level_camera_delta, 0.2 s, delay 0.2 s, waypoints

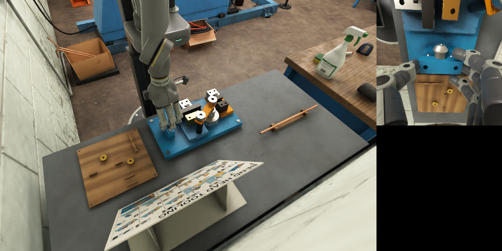R -77 587 478, 2 100 -1, 46 -1 -89, 78, tips 0 -49 176, 30 33 177, 0 53 179, -30 33 177. Base. Camera 729, 2 81 59, 100 -2 0

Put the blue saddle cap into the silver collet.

R500508500500500500484t500513498i500500500m500480498r500501500 B500500500
